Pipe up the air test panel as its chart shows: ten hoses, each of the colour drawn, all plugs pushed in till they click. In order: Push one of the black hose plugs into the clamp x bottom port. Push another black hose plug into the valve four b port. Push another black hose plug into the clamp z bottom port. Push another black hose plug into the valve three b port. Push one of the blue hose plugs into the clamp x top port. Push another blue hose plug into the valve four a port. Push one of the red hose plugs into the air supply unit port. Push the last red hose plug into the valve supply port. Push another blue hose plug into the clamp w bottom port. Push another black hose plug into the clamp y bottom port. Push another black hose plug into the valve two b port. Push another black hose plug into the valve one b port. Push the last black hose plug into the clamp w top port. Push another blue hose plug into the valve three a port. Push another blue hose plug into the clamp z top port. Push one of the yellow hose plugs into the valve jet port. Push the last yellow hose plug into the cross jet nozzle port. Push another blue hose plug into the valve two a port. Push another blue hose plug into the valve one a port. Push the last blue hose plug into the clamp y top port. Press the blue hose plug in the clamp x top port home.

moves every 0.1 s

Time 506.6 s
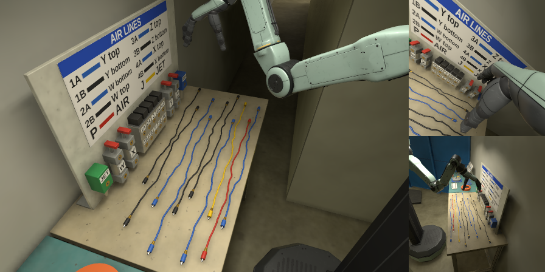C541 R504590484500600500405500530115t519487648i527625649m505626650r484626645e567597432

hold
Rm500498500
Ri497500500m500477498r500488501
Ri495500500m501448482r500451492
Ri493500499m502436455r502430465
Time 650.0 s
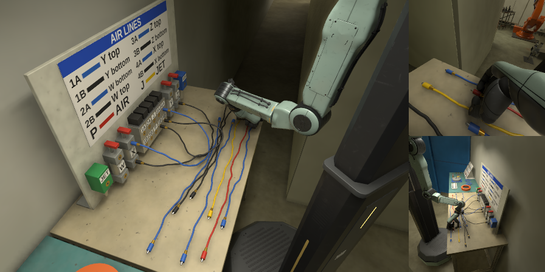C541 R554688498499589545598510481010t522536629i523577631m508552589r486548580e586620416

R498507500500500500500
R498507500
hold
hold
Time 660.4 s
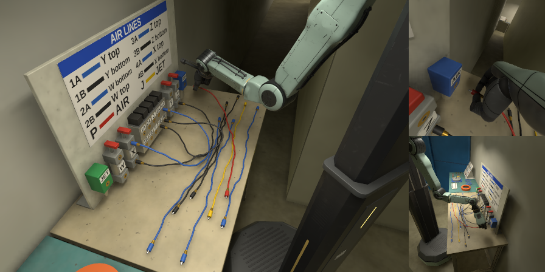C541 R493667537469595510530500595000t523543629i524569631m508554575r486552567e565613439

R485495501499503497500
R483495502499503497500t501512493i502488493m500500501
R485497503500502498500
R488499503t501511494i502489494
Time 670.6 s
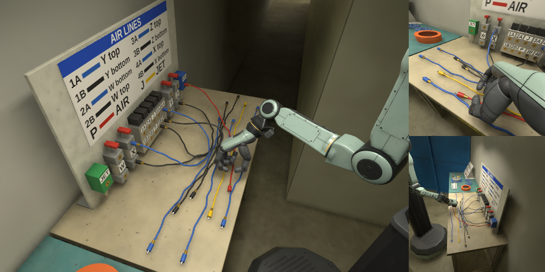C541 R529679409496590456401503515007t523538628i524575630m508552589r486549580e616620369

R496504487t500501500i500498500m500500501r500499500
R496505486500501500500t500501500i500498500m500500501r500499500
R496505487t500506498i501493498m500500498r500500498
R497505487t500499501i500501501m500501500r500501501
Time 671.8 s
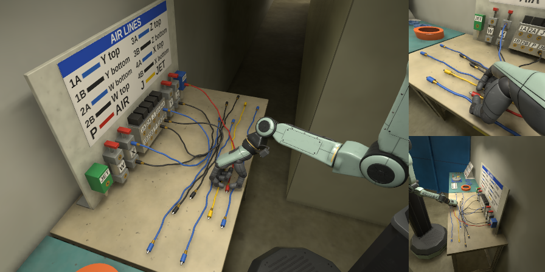C541 R525689399495590456401503516005t522539628i524574630m508552590r486548580e619619367

R495506502
hold
R499502501
Ri499502502
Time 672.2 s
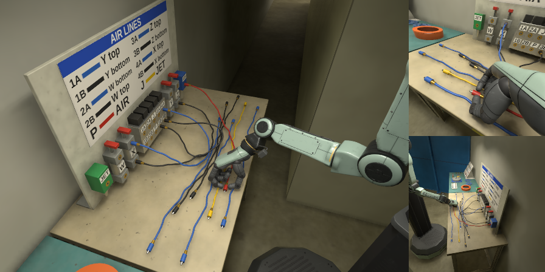C541 R524690399495590456401502516004t522538628i525572629m508552590r486548580e618619368

Rt500501500
Rt500503500i499501501
Rt500506500i500497501
Ri500496501
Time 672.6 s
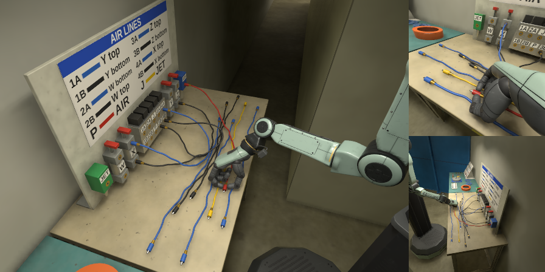C541 R524690400495590456401502516001t523541629i524571630m508552590r486548580e618619368

hold
Rt500504498i501496498m500500499
Rt501513493i502488493m500500497r500500497
Rt502521488i504481488m500500496r500500496
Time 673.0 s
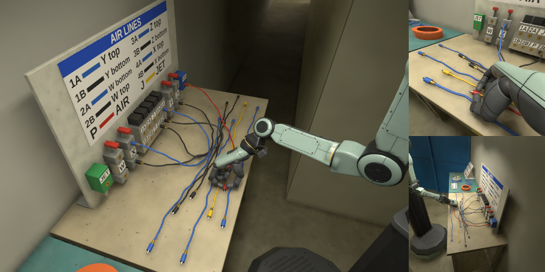C541 R523690400495590456401502516000t523543628i524569630m508552588r486548579e618620368

Rt503522487i504480487m500500496
Rm500500496r500500497
Ri504479487m500500496r500500497
Rm500500496r500500497
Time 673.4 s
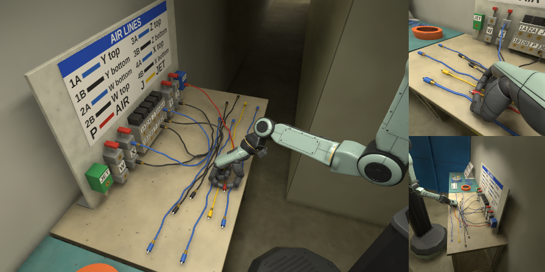C541 R523690400495590456401502517000t523543628i525569630m508552582r486549574e618619368

Rm500500496r500501497
Rt503522487m500500496r500501497
R501501499
R501491499500501499500m500501497r500501497
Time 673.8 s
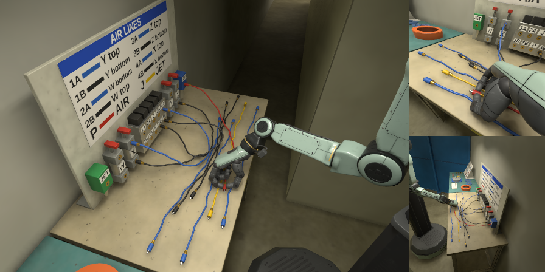C541 R524689400495590456401503517000t522544628i525569631m508553578r486550570e618619368

R499479501500503499500
R493470507501507501500
R488467513501512501500t503522487i504479486m500501499r500502498
R485471519501515501500
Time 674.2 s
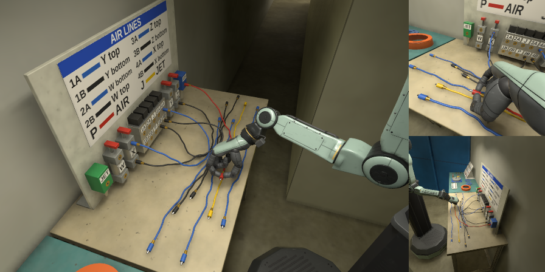C541 R520678403490590458404502528000t522544628i525569631m508554576r486551568e620619366

R484475522502517501500
R484477520502517501500
R485477518502517501500
R485478517502517501500
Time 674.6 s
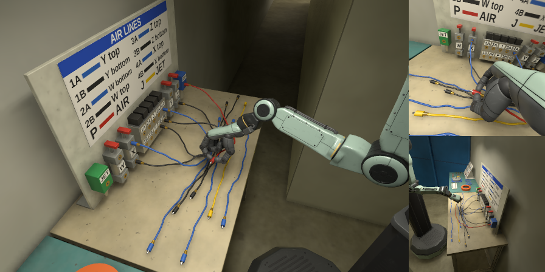C541 R512666413477591466416499555000t522544628i524569631m508554576r486552567e620619367

R485479518502517501500
R485480519503517501500
R486480519503517501500
R486481518502517501500
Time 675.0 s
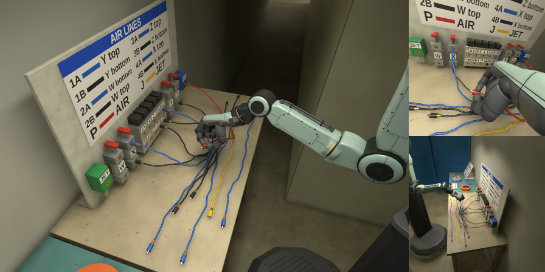C541 R505657422468592476433496575000t522544628i524569631m508554576r486552567e618620369

R485482517502517500500
R485486518503517500500
R484490519503517500500
R485493519502517499500
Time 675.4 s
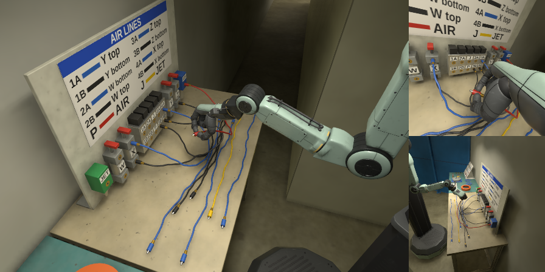C541 R497651430463592488455493589000t522544628i524569631m508554576r486552567e612620374

R485494519502517499500
R485497518503517499500
R485498517503517499500
R485498517502518499500
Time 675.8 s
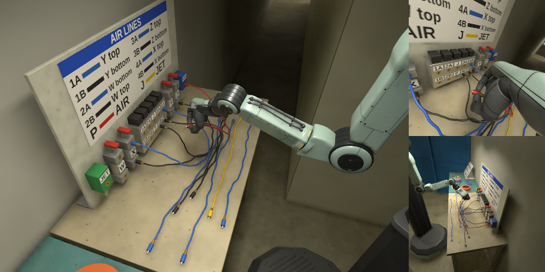C541 R491650439463593501480491598000t522544628i524569631m508554576r486552567e601619378

R486498517502518499500
R485498517502517499500
R483498517502517498500
R481499518502517498500
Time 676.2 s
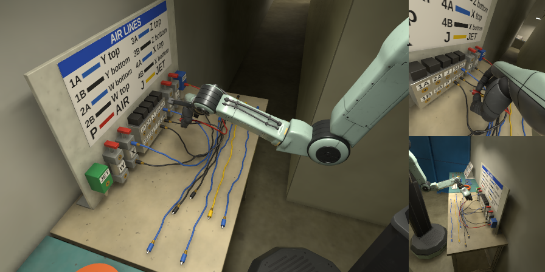C541 R483649447466593513507488599000t522544628i524569631m508554576r486552567e587616382

R480500519502517498500
R478504519502515498500
R475507518501513499500
R477511515501509499500
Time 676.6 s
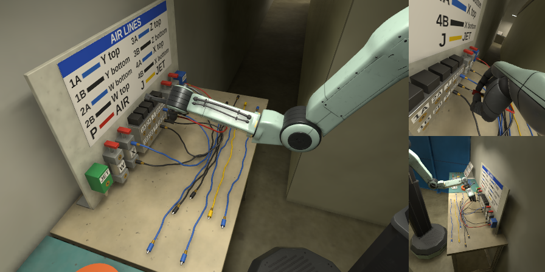C541 R473652456472593522528486595000t522544628i524569631m508554576r486552567e569609387

R480513511501504499500
R487510505500501500500
R495503502
R500500500
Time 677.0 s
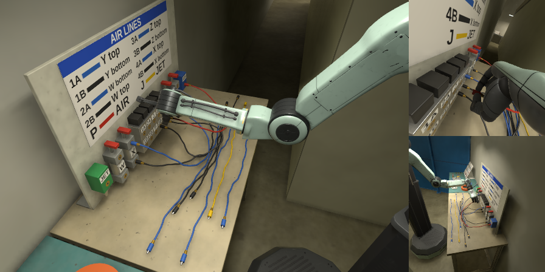C541 R468655458473593523530486594000t522544628i524569631m508554576r486552567e561605390

Rt503518490i504482489
Rt502514493i503486492m500501498r500500499
Rt501510495i502489494
R500502500m500500499
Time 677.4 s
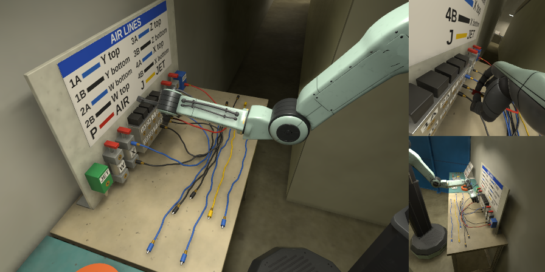C541 R468655458473593523530486594000t522544628i525569631m508555574r486552566e561605390

R500508500m500499501r500500501e500509500
R500516500e500518500
R500523500e500522500
R500527500e500521500
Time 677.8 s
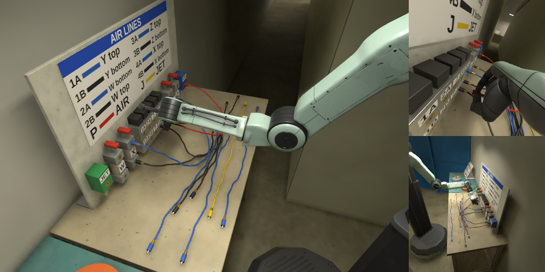C541 R468664458473593523530486594000t522544628i524569631m508554575r486552567e561611390

R500525500e500520500
R500519500e500520500
R500518500e500520500
R500520500e500520500
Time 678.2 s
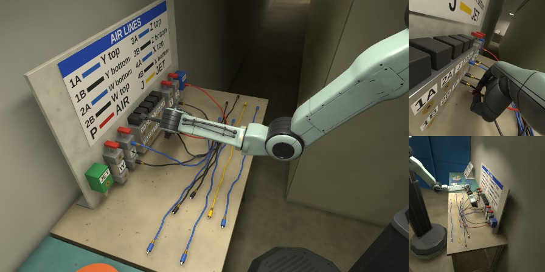C541 R468672458473593523530486594000t522544629i524569631m508554575r486552567e561620390

R500517500e500520500
R500510500e500518500
hold
hold
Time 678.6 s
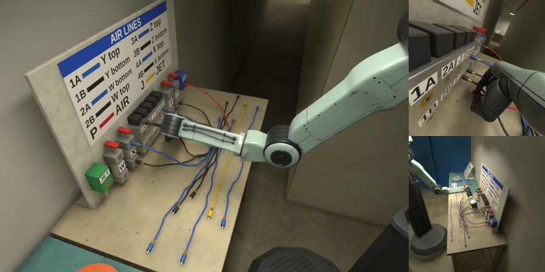C541 R468677458473593523530486594000t522544629i524569631m508554575r486552567e561627390

hold
hold
hold
hold
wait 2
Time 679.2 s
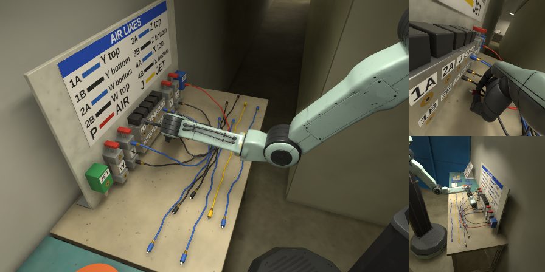C541 R468677458473593523530486594000t522544629i524569631m508554575r486552567e561627390

R492501502500503499500
R484502505500505498500
R481501506499504498500t502511494i502489494m500500501
R483501505499503499500t502513493i502488493
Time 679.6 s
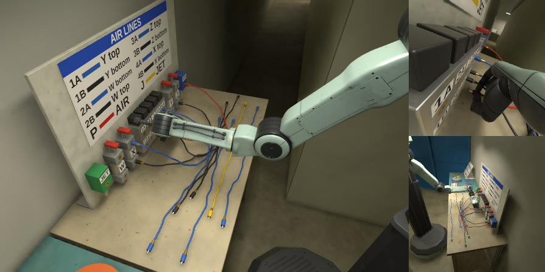C541 R463678460476594524535485593000t522544629i524569631m508554575r486552567e552620392

R488500504t503515492i503486492
R492499503t503517490i504483490
R493499502t503516491i504484491
R493500502t502512493i502488493m500500499r500500499
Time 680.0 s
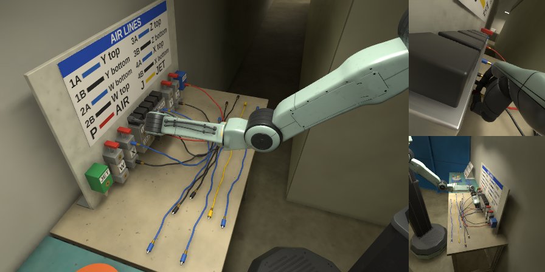C541 R458678461476594524536486592000t522544629i524569631m508554576r486552567e546615394

R495500501t502510495i502490495
Rt503513493i503488493
R498500501t503515492i503486492r500500501
Rt503517490i503484490m500500501
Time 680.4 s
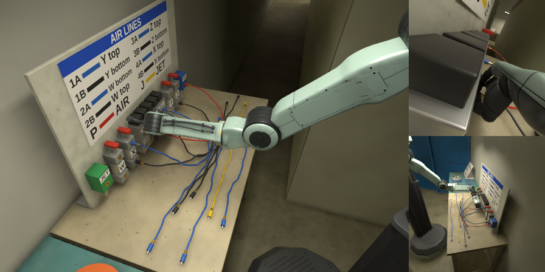C541 R458678461476594524536486592000t521544628i526569631m508554575r486552566e545614394

Rt504519489i503482489
Rt505522486i504479486
R495500502500503500500
R492500503500505500500
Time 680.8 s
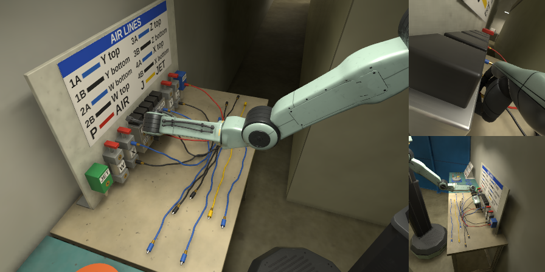C541 R457678461477594524538485592000t521544628i524569631m508554576r486552567e543613394

R490500504500505500500t505522487
R490500504500505500500
R492499504
hold
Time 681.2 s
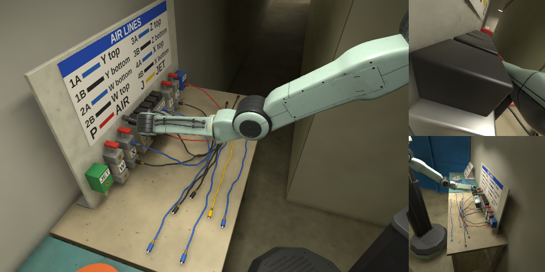C541 R456678461479594526543485589000t520544628i524569631m508554576r486552567e537606395

hold
hold
R497500502t503511495i502488494
R500500501t501500500i500499500
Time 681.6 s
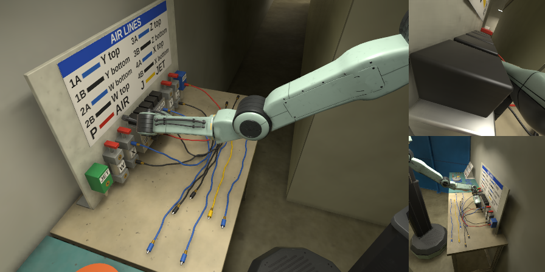C541 R456678462478594526543485589000t519544628i524569631m508554576r486552567e538607395

R500500501t500499500i500501500
hold
Rt500499500i500501500
Ri500501500
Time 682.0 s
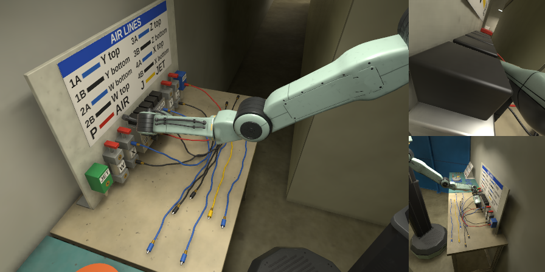C541 R456678462478594526543485589001t519542628i524571631m508554576r486552567e538607395

Rt500495500i499506500m500500501r500500501
Rt502491501i499508499m500499506r500498505
Rt503492500i499508499m500500507r500499506
R501500500t502498500i499506499m500500507r500499506
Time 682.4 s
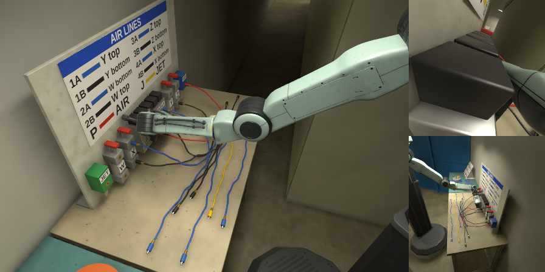C541 R455678462478594526543485589012t521534629i523577630m508553581r486551572e538607395

R504493499t501501500i499504500m500500507r500499506
R508483498t501502500i500501500m500499506r500498505
R511475496i500497501r500498504
R513470495m500499502
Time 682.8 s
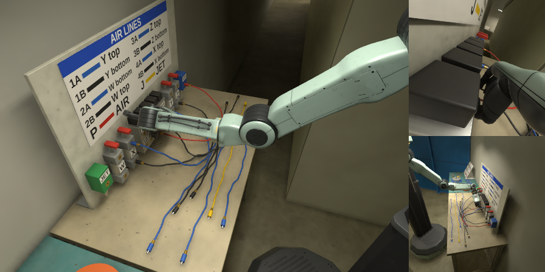C541 R458671461478594526543486589011t522536628i523580630m508553589r486549578e544613393

R513469494500498500500
R512471489500495500500r500500501
R510475482499493500500i500499500
R509477477499491500500
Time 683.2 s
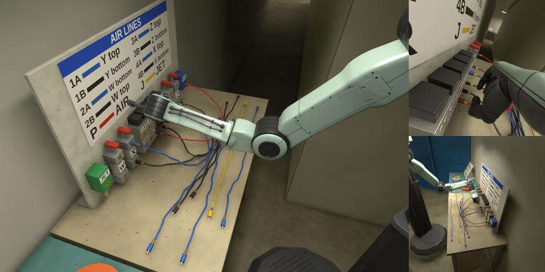C541 R464658456476594524537487592009t522536628i523578631m508552589r486548580e552621390

R508481472500488501500
R507486467499485502500
R504491464498483502500
R503493464498482501500
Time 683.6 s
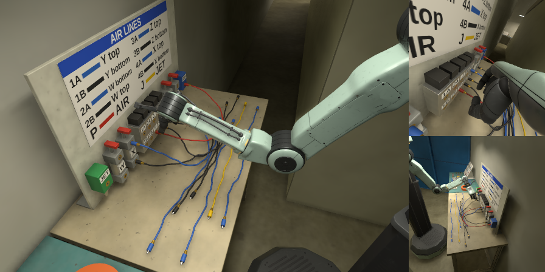C541 R467651441469594516517489598009t522536628i523577631m508552589r486548580e563629384

R502495464499482501500
R501495465498482502500
R500495466497482502500
R499495467498483501500
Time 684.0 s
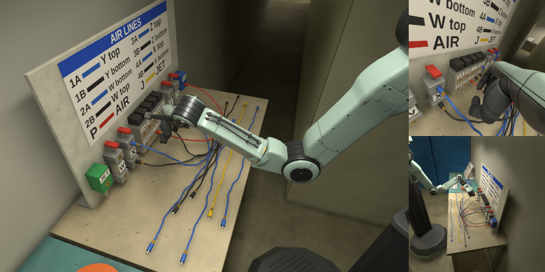C541 R467649425464593505489491599009t522536628i523577631m508552589r486548580e573634380

R500497468498483501500
R501499468497483501500
R502501467497482501500
R502503465497482501500
